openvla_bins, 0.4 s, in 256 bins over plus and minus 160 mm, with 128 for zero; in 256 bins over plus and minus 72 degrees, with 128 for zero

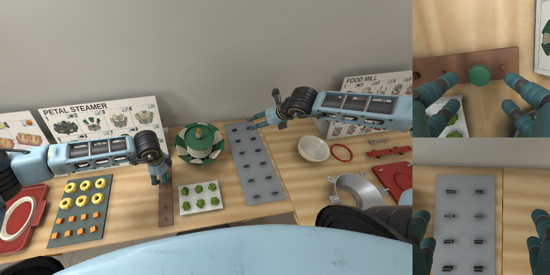R 248 -66 664, -8 14 99, 98 -16 10, 112, tips 18 -66 131, 19 65 131, -19 65 132, -19 -65 131. L -170 143 642, -1 55 84, -2 -84 55, 51, tips 19 34 131, 19 -34 131, -19 -34 131, -19 34 131. Base. Head -9 57. Camera 698, 0 -54 -84

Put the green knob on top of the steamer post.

128 128 128 128 128 128 255 128 128 128 128 128 128 128 128 128 128 128 128 128 130 130 128 128 128 118 128 128 128 128 128 128 128 128 128 128 128 128 128 128 128 128 128
